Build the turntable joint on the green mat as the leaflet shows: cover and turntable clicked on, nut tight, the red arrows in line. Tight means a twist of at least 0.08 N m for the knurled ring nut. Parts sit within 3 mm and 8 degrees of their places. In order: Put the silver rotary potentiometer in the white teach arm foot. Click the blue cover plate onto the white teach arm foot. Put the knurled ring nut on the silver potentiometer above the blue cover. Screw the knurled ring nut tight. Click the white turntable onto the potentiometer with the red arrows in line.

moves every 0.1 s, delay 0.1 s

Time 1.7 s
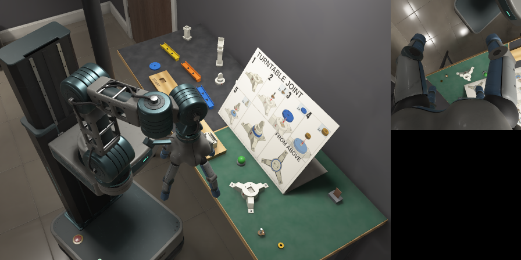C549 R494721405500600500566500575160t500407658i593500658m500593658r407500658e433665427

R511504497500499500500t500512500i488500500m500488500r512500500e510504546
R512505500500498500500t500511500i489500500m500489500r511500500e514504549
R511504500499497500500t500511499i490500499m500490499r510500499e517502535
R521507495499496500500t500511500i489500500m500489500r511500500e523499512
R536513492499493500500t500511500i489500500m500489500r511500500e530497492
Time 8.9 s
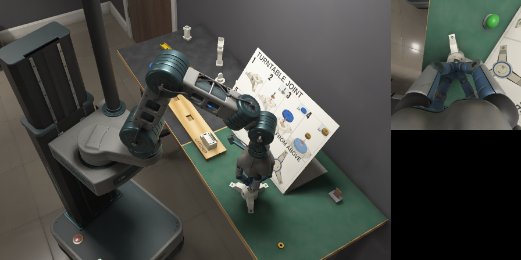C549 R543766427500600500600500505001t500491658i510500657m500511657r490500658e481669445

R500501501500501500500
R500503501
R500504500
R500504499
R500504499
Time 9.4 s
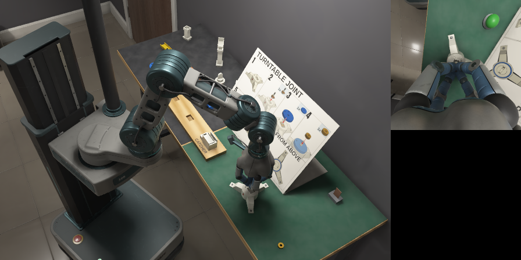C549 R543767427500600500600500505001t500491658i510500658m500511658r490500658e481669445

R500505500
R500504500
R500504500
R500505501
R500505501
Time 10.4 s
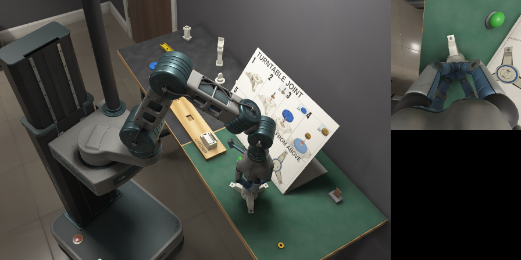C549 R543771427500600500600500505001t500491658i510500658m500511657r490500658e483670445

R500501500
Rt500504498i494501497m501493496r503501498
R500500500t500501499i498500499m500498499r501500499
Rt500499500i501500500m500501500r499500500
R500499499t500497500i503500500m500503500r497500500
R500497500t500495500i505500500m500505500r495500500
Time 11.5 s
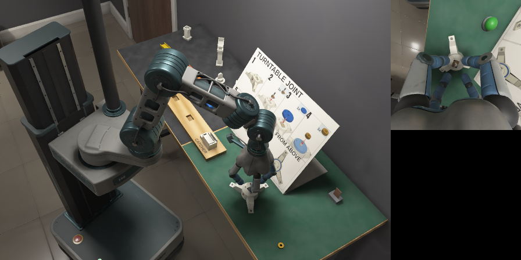C549 R542764429500600500600500507051t500465658i535500658m500535658r466500658e479668447

R473488548500490500500
R473495551500490501500
R474498552500489501500
R474500551500489501500
R473501549500489501500
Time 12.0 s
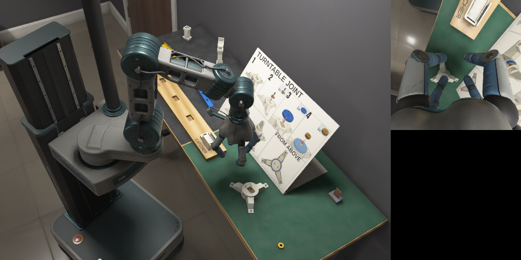C549 R529757453501600500597500525063t500459658i541500658m500541658r458500658e462665457

R472501550501489501500
R473500551501489501500
R472500551501489500500
R471500550500489500500
R470501548500490501500
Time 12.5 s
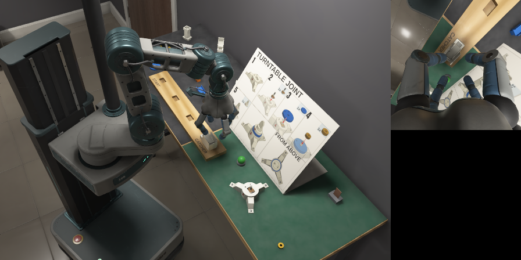C549 R515757480501600500590500544063t500459658i541500658m500541658r458500658e450665464

R471502547501490501500e488502510
R472501547501489501500
R472500548500489501500
R472500549500489500500
R472501551501489500500
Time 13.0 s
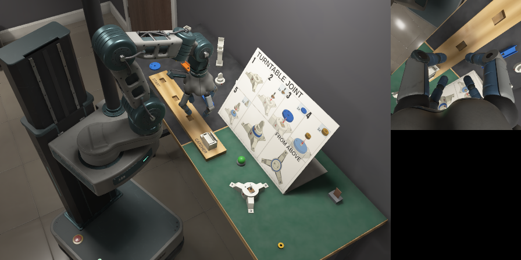C549 R500758505500600499580500560063t500459658i541500658m500541658r458500658e444666468

R472500551501489501500
R474500551501489501500
R474500551501489500500
R473499551501490500500
R472500551500489500500
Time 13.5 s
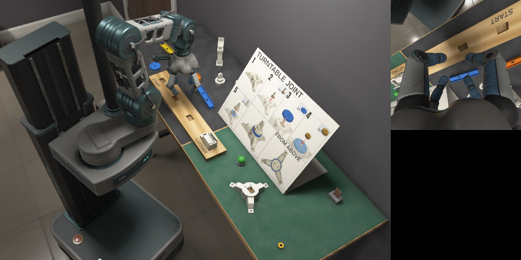C549 R487758529500600500568500574063t500459658i541500658m500541658r458500658e446665479

R471501550500489500500
R471500550501489500500
R472499549501489500500
R472500549501489500500
R472501549501490500500
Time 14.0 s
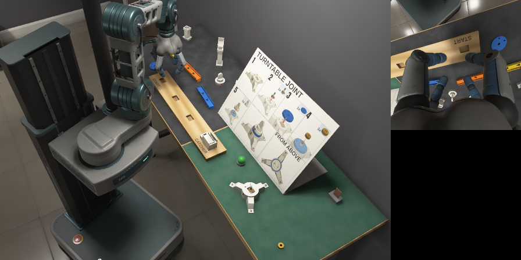C549 R472758556500600499552501585063t500459658i541500658m500541658r458500658e447665497

R472504548501490500500
R473510546501490501500
R477521540501490501500
R482530531501491500500
R490529517
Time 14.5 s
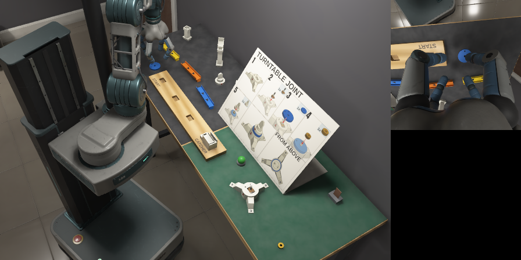C549 R458761581500600499535501594063t500459658i541500658m500541658r458500658e445668519

R497522505501498500500
R501512499501499500500
hold
hold
hold
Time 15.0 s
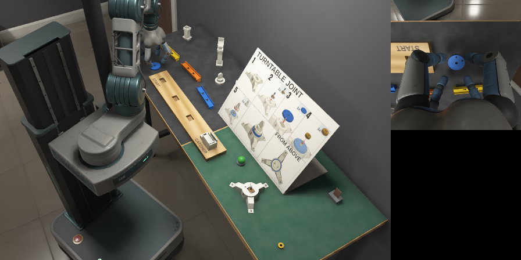C549 R454772588500600500528500596063t500459658i541500658m500541658r458500658e445671526

hold
R501506501
R501512502
R501514502
R500512500
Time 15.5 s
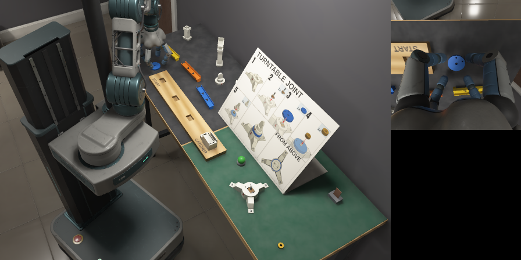C549 R455774588500600500528500596063t500459658i541500658m500541658r458500658e445672527

R500510500
R500508500
R500505500
hold
hold
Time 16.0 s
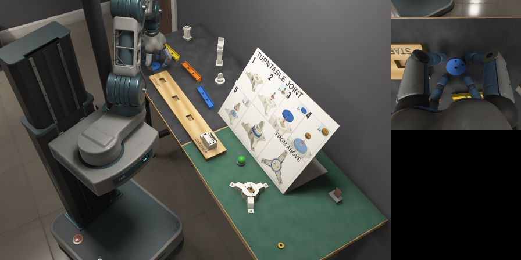C549 R455780588500600500528500596063t500459658i541500658m500541658r458500658e446673530

hold
Rt500506500i494500500m500495500r506500500
hold
Rt500506500i494500500m500495500r506500500
Rt500506500i494500500m500495500r506500500
Rt500506500i494500500m500495500r506500500
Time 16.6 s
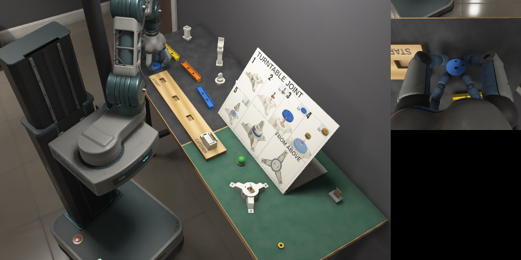C549 R455780588500600500528500596051t500466658i535500658m500536658r464500658e446673530

Rt500506500i494500500m500495500r506500500
Rt500506500i494500500m500495500r506500500
Rt500506500i494500500m500495500r506500500
Rt500501500i499500500m500494500r506500500
Rt500504498i495500498m500495498r505500498
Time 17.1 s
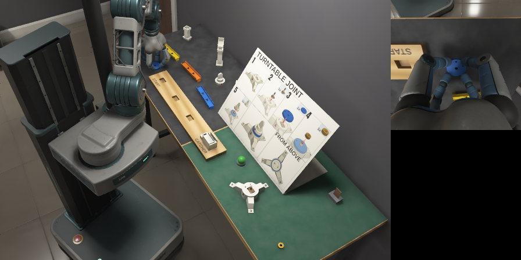C549 R455780588500600500528500596037t500474658i528500658m500530658r472500658e446673530

Rt500506497i491500496m500492497r508500496
Rt500508497i489500496m500491496r510500496
Rt500506498i491500497m500492497r509500497
R500499500t500506498i491500497m500492497r509500497
R500492500i490500496m500491496r510500496
R500481500500501500500t500507497i489500495m500490496r511500495
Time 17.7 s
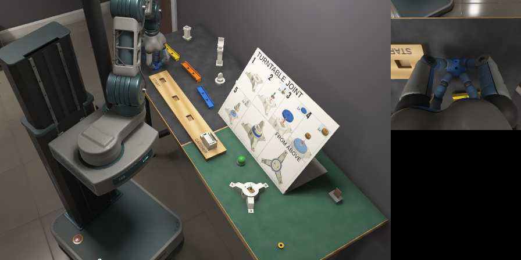C549 R455779588500600500528500596028t500478657i524500657m500525656r477500657e446673529

R501466498500503500500t500508496i487500494m500488495r512500494e494491485
R503456495500505500500t500509496i486500494m500487494r514500494
R511457484500507500500t500510496i485500493m500486494r515500493
R521464472500508500500t500510495i484500492m500485493r516500492
R530476462500509500500
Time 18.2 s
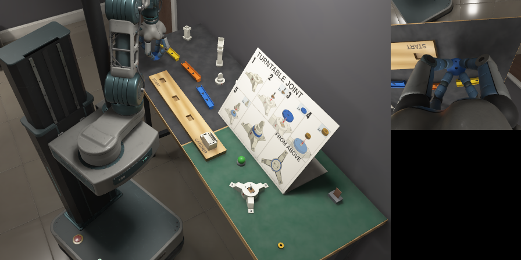C549 R456762585500600500535500594028t500478657i524500657m500525656r477500657e444669520

R534488458499508500500
R536496456499508500500
R537499455499508500500
R536499454499508500500
R536499455499508500500
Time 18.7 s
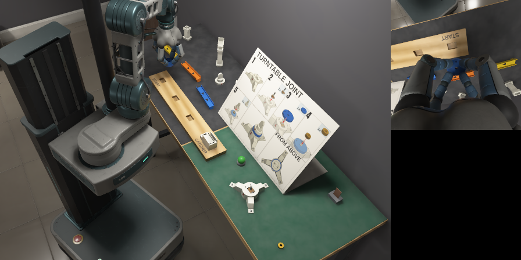C549 R474756564500600501548499588028t500478656i524500656m500525656r477500657e449665501

R535500455500509500500
R533501455500509500500
R532501454499508500500e501499478
R531501453499508500500
R530500453499508500500
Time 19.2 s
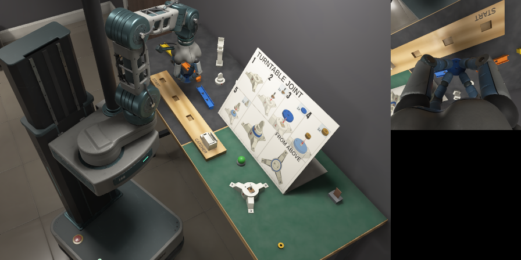C549 R492756540500600501561500579028t500478656i523500656m500525656r477500657e451664486

R530500451499508500500
R530500451499508500500
R530500452500508500500
R528500451500509500500
R526500451499509499500
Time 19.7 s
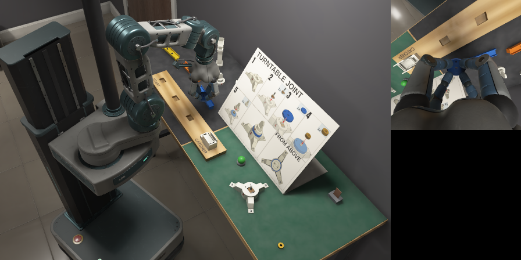C549 R506756517500600500571500571028t500478656i523500656m500525656r477500657e453665476

R524499451499508499500
R524498450500508500500
R524499450500508500500
R523500450499508500500
R521500450499508500500
